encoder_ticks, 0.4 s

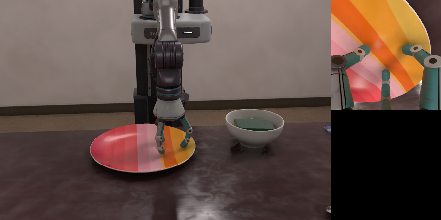R joints 0 84 47 48 -27, 553 -2 22, 1 0 -100, 89 46 1, 56, tips 0 -35 123, 30 17 123, -30 17 123. Torso joints 880. Camera 1423 -60 464, -93 5 -37, 6 100 -1
2052,3000,2582,2600,1736,56,0,-35,123,30,17,123,-30,17,123,880

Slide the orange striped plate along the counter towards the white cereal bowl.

2027,3023,2532,2639,1761,58,0,-35,124,33,19,123,-30,17,123,880
